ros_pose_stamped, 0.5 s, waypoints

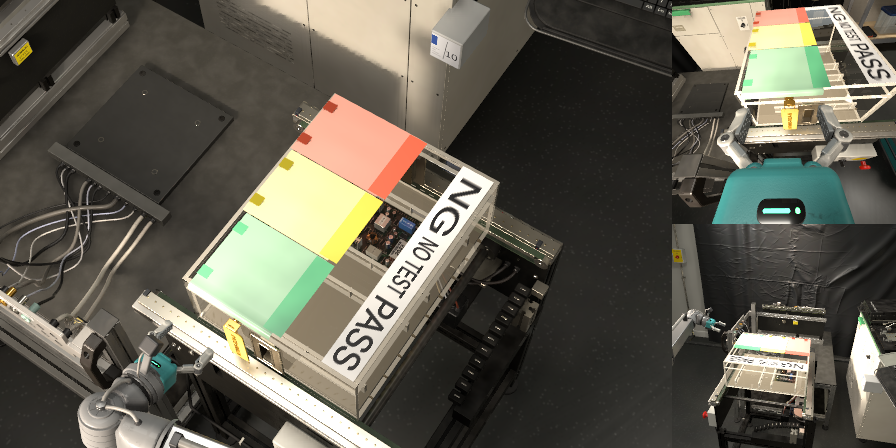R 1094 43 1042, -1 -96 -29, -100 1 -1, 70. Camera 519 395 2530, 29 -38 -88, -82 -56 -3
pose: {position: {x: 1.0940, y: 0.0428, z: 1.0424}, orientation: {x: 0.564, y: -0.572, z: 0.420, w: 0.422}}
gripper: {position: 0.0698}

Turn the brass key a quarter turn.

pose: {position: {x: 1.0944, y: 0.0433, z: 0.9482}, orientation: {x: 0.564, y: -0.572, z: 0.420, w: 0.422}}
